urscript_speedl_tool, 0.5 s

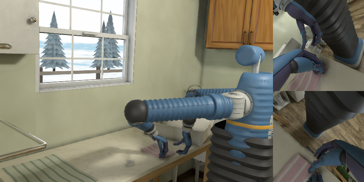R 305 631 1661, -52 71 48, 52 71 -48, 36, tips 15 16 145, 23 67 142, 6 67 143, -11 68 137. L 193 686 1634, 1 100 0, -92 1 -38, 0, tips 15 -42 144, 22 -51 140, 6 -51 140, -11 -53 137. Camera 703, 1 16 99, 100 -5 0

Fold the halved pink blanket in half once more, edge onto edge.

speedl(in_tool([0.001, 0.000, 0.000, 0.00, 0.00, 0.00]), a=5) # right
rq_move(175) # right
set_thumb([0.000, 0.000, 0.000]) # right
set_index([0.000, 0.000, 0.000]) # right
set_middle([0.000, 0.000, 0.000]) # right
set_ring([0.000, 0.000, 0.000]) # right
speedl(in_tool([0.000, -0.001, 0.000, 0.00, 0.00, 0.00]), a=5) # left
rq_move(214) # left
set_thumb([-0.003, 0.071, 0.007]) # left
set_index([0.005, -0.029, 0.012]) # left
set_middle([0.000, -0.015, 0.006]) # left
set_ring([0.000, -0.011, 0.000]) # left
